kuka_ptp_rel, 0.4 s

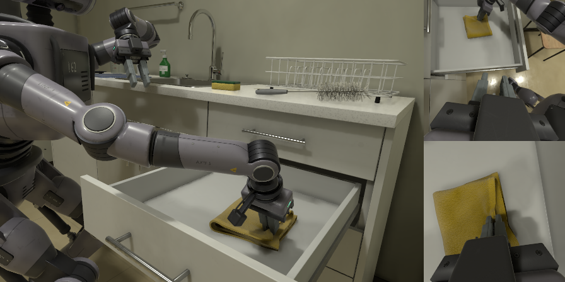R joints 63 25 -39 28 70 -70 -57, 648 -330 650, 30 37 -88, 73 -69 -4, 7. L joints 113 21 -83 122 92 -66 47, 327 -47 943, 29 -50 -82, -86 -50 0, 28. Torso joints 202. Camera 432 -877 998, 13 96 -26, 99 -12 5

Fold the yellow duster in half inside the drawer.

R: PTP_REL {A1 -0.32, A2 1.06, A3 -0.32, A4 3.62, A5 -0.45, A6 -1.87, A7 2.80}
R: GRIP(5.0)
L: PTP_REL {A1 0.03, A2 0.02, A3 0.02, A4 0.07, A5 -0.01, A6 -0.01, A7 0.06}
